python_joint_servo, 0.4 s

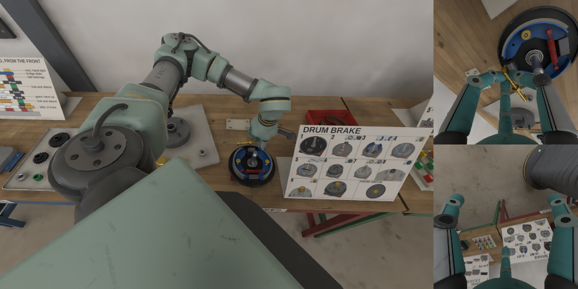R joints -10 122 25 109 -92 110 84, 363 -406 459, 0 0 -100, 0 100 0, 142, tips 0 -82 147, 71 41 147, -71 41 147. L joints 84 48 -101 117 -142 97 -89, 466 246 150, 16 11 -98, -65 -73 -19, 2, tips 0 14 146, 6 -4 144, -5 -4 145. Torso joints 498. Base. Head 48 54. Camera 75 53 683, 39 44 -81, 74 -67 0
right.servo_j([-0.181, 2.128, 0.438, 1.906, -1.605, 1.920, 1.465])
right.gripper.move(0.142)
right.move_thumb(0.000, -0.082, 0.147)
right.move_index(0.071, 0.041, 0.147)
right.move_middle(-0.071, 0.041, 0.147)
left.servo_j([1.460, 0.829, -1.764, 2.038, -2.480, 1.698, -1.547])
left.gripper.move(0.002)
left.move_thumb(0.000, 0.014, 0.146)
left.move_index(0.006, -0.004, 0.144)
left.move_middle(-0.005, -0.004, 0.145)
torso.move(0.498)
base.move(0.000, 0.000, 0.000)
head.move(0.836, 0.942)

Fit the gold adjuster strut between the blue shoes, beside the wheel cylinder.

right.servo_j([-0.179, 2.127, 0.437, 1.907, -1.606, 1.921, 1.465])
left.servo_j([1.381, 0.770, -1.779, 1.987, -2.535, 1.649, -1.488])
left.gripper.move(0.003)
left.move_thumb(0.000, -0.002, 0.137)
left.move_index(-0.010, 0.006, 0.133)
left.move_middle(0.014, 0.007, 0.131)
